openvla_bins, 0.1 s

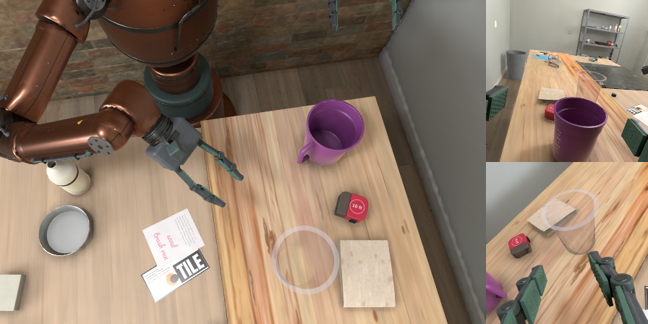R -39 53 807, 66 59 46, -55 80 -25, 58. L 312 -342 937, -5 97 -23, -99 -3 12, 138. Camera 1039, 1 -35 -94

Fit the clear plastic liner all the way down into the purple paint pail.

142 139 126 131 123 136 108 128 128 128 128 128 128 255
